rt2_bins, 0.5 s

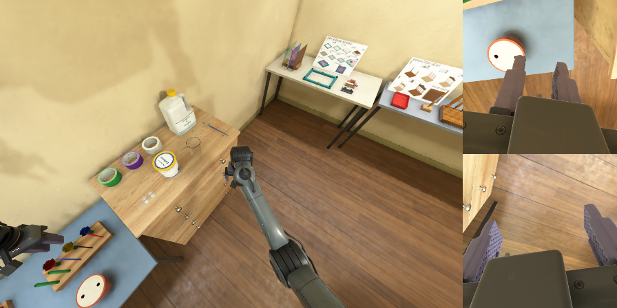R 545 0 1043, 0 0 -100, 0 -100 0, 94. L 211 641 1102, 0 -1 -100, 62 -78 1, 32. Base. Camera 230 6 1732, 55 5 -83, 9 -100 0

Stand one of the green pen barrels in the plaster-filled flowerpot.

0 128 128 128 128 128 128 0 75 202 124 130 128 176 166 128 128 128
